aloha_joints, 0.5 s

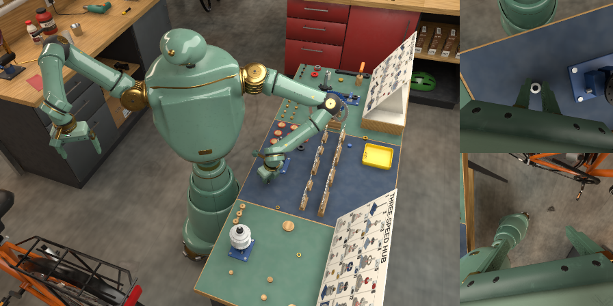R joints 18 138 -9 116 164 -93 39, 306 -419 1269, 0 0 -100, 0 -100 0, 110. L joints 72 65 -114 128 85 -73 119, 238 256 871, -18 -10 -98, -50 87 0, 20. Torso joints 408. Base. Camera 1226 52 2143, -68 3 -73, 13 99 -8
[1.251, 1.132, -1.984, 2.238, 1.489, -1.266, 2.073, 0.19, 0.309, 2.403, -0.163, 2.030, 2.854, -1.626, 0.679, 1.00, 0.408, 0.000, 0.000, 0.000]

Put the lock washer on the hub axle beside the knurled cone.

[1.301, 1.166, -1.970, 2.294, 1.551, -1.321, 2.091, 0.13, 0.309, 2.403, -0.163, 2.030, 2.854, -1.626, 0.679, 1.00, 0.408, 0.000, 0.000, 0.000]
